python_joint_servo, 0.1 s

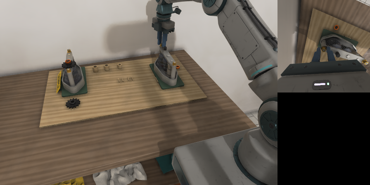R joints 2 60 13 49 -11 72 -105, 749 40 146, 0 0 -100, -92 -39 0, 21. Torso joints 555. Base. Camera -132 403 613, 74 -20 -64, -27 -96 -1
arm.servo_j([0.031, 1.047, 0.221, 0.858, -0.200, 1.255, -1.824])
arm.gripper.move(0.021)
torso.move(0.555)
base.move(0.000, 0.000, 0.000)

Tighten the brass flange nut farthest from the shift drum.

arm.servo_j([0.059, 1.055, 0.295, 0.857, -0.269, 1.262, -2.196])
